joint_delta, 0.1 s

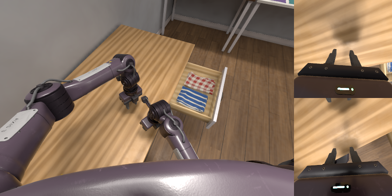R joints -14 -3 -21 110 -6 -87 -9, 387 -40 919, 13 18 -97, 55 -83 -8, 44. L joints 64 6 -81 53 -83 -25 -12, 514 42 919, -5 6 -100, 55 -83 -8, 42. Torso joints 887. Base. Head -6 57. Camera 127 -6 1584, 53 -5 -84, -10 -100 0

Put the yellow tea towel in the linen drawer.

R500499501500500500499500 L500499500499500500500500 B447534553
